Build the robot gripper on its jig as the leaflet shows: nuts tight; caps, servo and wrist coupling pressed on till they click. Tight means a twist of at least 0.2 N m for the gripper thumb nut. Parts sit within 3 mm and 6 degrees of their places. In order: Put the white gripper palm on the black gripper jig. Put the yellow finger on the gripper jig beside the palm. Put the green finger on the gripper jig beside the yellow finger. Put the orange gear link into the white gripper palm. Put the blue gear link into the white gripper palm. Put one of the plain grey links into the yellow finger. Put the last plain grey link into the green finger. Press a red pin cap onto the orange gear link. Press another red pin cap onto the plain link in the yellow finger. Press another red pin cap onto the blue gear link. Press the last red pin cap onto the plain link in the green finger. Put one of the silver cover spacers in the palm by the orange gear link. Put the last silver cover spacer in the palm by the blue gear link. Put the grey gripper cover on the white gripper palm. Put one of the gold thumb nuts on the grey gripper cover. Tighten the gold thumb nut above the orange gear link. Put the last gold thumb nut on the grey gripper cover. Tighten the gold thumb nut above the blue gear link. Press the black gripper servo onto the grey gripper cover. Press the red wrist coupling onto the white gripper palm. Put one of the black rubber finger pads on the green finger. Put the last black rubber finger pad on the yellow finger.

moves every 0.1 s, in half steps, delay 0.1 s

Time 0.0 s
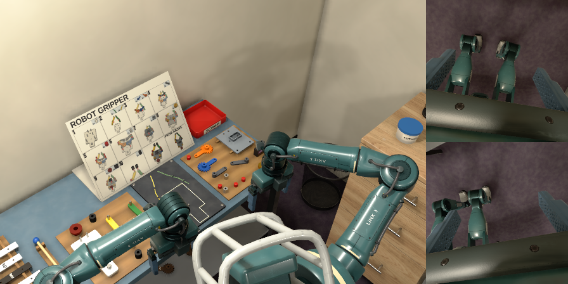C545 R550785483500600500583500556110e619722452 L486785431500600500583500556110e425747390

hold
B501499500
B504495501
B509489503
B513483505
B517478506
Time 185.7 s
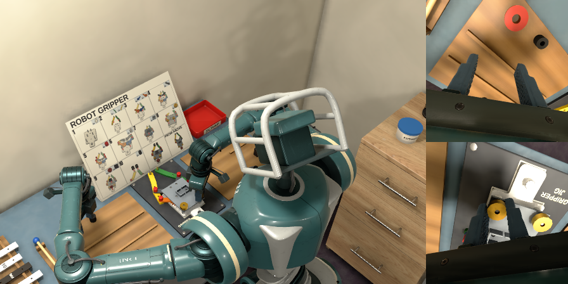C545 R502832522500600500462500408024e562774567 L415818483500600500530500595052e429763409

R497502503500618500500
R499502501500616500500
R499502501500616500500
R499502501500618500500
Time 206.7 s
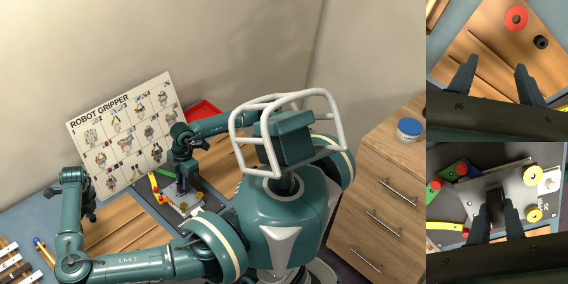C545 R488826529502599487566489425019e556773564 L415818483500600500530500595052e429763409

R500510500517502503500
R499510499520500503500
R499504499516500502500
R500502500508500500500
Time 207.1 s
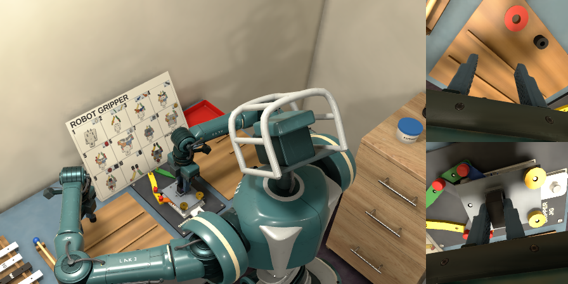C545 R488828528500600497566498424019e555773564 L415818483500600500530500595052e429763409

hold
hold
hold
R500506500
R500512500503498500500
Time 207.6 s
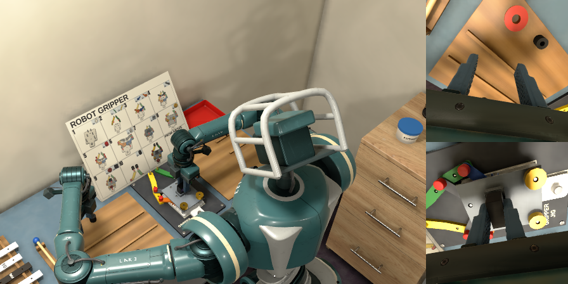C545 R488828528500600499566500424019e554772563 L415818483500600500530500595052e429763409

R499514501
R499512501500498500500
hold
hold
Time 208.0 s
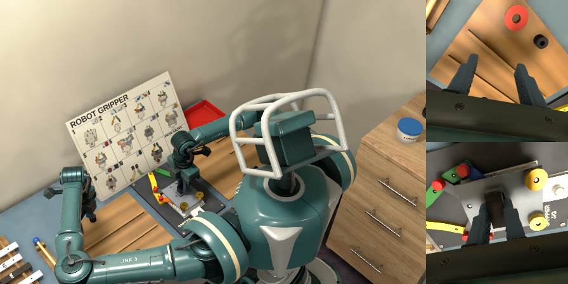C545 R488829528500600500566500425019e554773563 L415818483500600500530500595052e429763409

R499506501
R499500501
R499498501
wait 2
R497506500 L493508507500504500500
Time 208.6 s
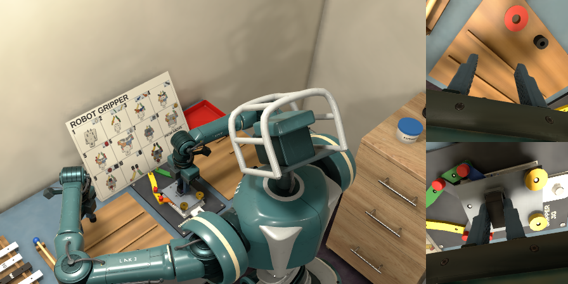C545 R488829528500600500566500425019e554773563 L415818483500600500530500595052e429763409

R497512500 L481518515500508500500
L469530526500516500500
L462540533500524500500
R499508501 L459548535500528500500
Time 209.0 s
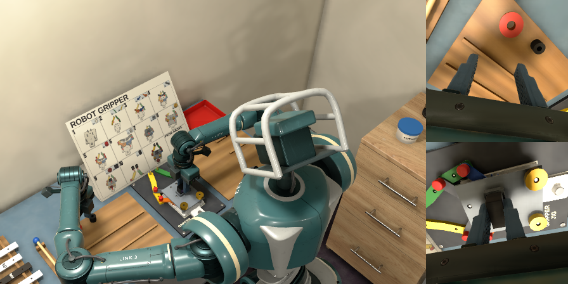C545 R488829528500600500566500425019e554773563 L411821485500600500536500593052e429765413

R499506501500500500515 L462550530500528500500
R499504501500500500509 L474542522501520501500
R499500499 L487534512501510501500
R502480496 L494518505
